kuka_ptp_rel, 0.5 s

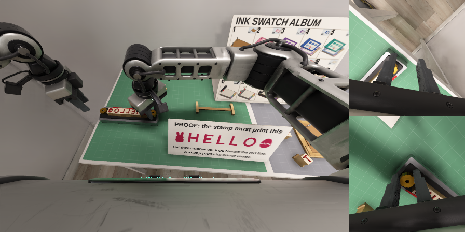R joints 77 1 -89 95 -103 92 45, 344 79 48, 0 0 -100, -75 66 0, 24. L joints 100 76 -107 119 -91 83 -21, 363 328 80, 0 -1 -100, 90 44 0, 36. Torso joints 422. Base. Head 0 59. Camera 108 0 419, 52 0 -86, 0 -100 0

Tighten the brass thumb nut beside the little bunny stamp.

R: PTP_REL {A1 0.19, A2 0.24, A3 -0.12, A4 0.33, A5 0.00, A6 -0.29, A7 -2.01}
R: GRIP(39.1)
